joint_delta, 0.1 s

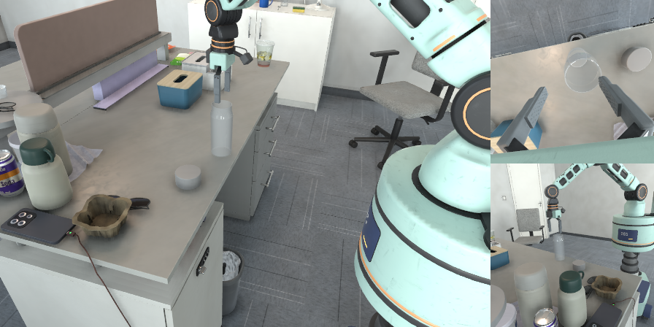R joints 25 51 -6 77 6 53 -33, 608 -320 196, 0 0 -100, 0 100 0, 80. Torso joints 180. Camera 295 615 613, 20 -80 -56, -96 -27 5

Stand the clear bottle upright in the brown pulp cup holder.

R491490500522500489507500
